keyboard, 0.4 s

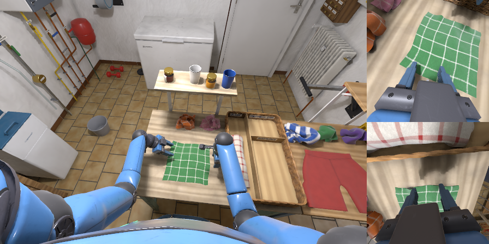R 178 838 342, 0 100 -1, 0 -1 -100, 56. L -74 870 424, 66 75 4, 5 1 -100, 56. Base. Head 6 54. Camera 918, 0 81 59, 100 0 0

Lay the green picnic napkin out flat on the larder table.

R> a10 f4 w7 e2 L> a12 r11 s13 e4 j13
